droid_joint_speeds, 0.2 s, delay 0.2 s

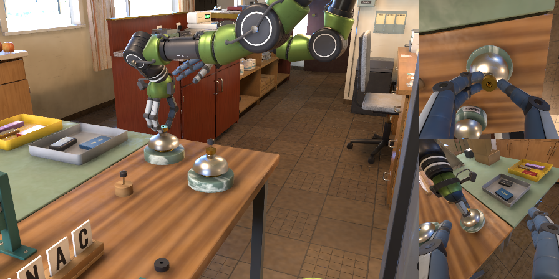R joints 14 8 91 70 -104 30, 591 -146 213, 61 58 -54, 65 -76 -7, 126, tips 0 -75 146, 12 74 147, -12 74 147. L joints -14 34 51 39 -91 79, 618 16 99, 0 1 -100, -39 -92 -1, 24, tips 0 22 144, 12 -18 146, -12 -19 146. Torso joints 742. Camera 216 1052 465, 23 -91 -35, -97 -24 0

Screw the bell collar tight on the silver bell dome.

[0.00, 0.00, -0.01, 0.00, 0.00, 0.00, 0.00, 0.000, 0.000, 0.000, 0.000, 0.000, 0.000, 0.000, 0.000, 0.000, -0.17, -0.34, 0.52, -0.90, 1.01, 2.13, 0.83, 0.000, -0.006, 0.005, 0.000, 0.015, 0.006, 0.000, 0.020, 0.000, 0.000]
